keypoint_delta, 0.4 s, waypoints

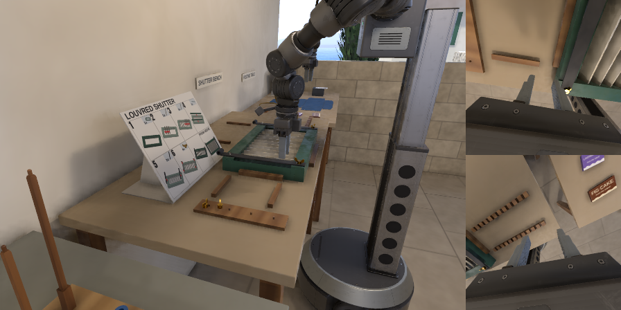R 459 206 1779, -1 100 0, 60 0 80, 54. L 163 327 854, 0 100 0, 41 0 91, 35. Base. Camera 446, 0 37 93, 100 0 0

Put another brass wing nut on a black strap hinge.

R500500500 L456509406475500505525500495 B500500500
